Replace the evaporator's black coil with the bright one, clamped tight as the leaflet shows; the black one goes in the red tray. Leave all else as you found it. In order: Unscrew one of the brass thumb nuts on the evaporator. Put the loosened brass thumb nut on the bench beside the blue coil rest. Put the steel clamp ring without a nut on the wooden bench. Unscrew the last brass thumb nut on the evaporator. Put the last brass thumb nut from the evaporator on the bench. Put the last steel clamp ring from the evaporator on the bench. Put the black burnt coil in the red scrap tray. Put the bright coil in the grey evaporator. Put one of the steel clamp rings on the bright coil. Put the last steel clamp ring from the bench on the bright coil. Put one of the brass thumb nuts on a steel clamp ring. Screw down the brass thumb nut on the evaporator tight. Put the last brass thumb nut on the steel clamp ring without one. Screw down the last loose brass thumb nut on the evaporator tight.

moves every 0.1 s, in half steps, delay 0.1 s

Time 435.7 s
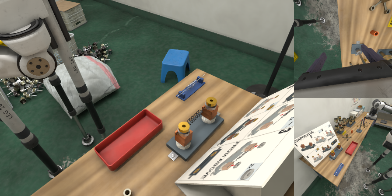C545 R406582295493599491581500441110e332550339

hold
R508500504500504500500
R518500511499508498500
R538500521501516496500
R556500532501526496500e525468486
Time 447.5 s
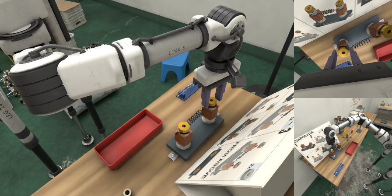C545 R535610351500600500407500462039e452550315

R500500500503612501500
R499500498502612499500
R500498500500606500479
R501500502500568500500
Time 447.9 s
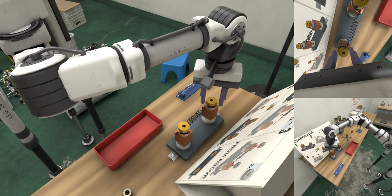C545 R535610351500600500409500541039e452551315

hold
hold
hold
hold
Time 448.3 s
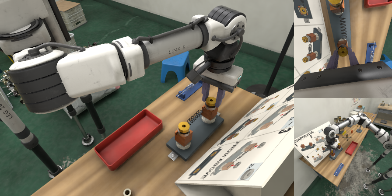C545 R535610351500600500425500566029e452550316

hold
hold
R501500497500454500500e502504499
R501498497500410500500
R501498497499388498500e505520494
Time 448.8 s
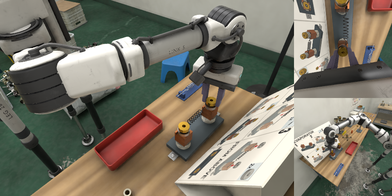C545 R535610351500600500413500549029e452550316

R501498497497388499500
R501498497497386499500e503520495
R503498497499386498500
R503500497499386498500e503520495
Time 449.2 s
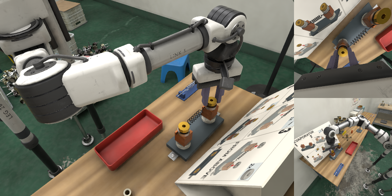C545 R535610351499600500404499472029e453555314

R503498497499386498500
R503500497499386498500e501516496
R504498499499386498500
R504500499499386496500e503518497
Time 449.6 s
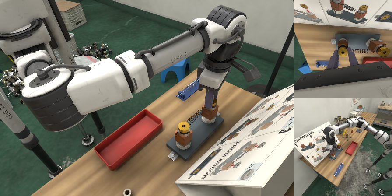C545 R535610351499600500453499412029e454559313

R506498498501386496500
R504498499501386497500e501514497
R504500499499386498500
R504500499499386498500e502510499
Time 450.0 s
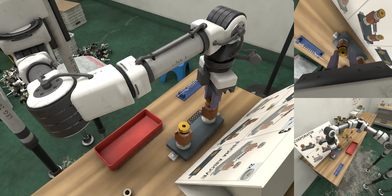C545 R535610351499600500531500405028e454562313

R504500499499386498500
R504500501499386498500e502512499
R504500501499386498500
R503500501499384498500e502510499
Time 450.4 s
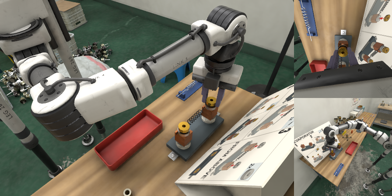C545 R535610351499600500590501456028e455565313

R503500501499384498500
R503500501501386497500e499510498
R503500501501386497500
R502500499501386497500e499510498
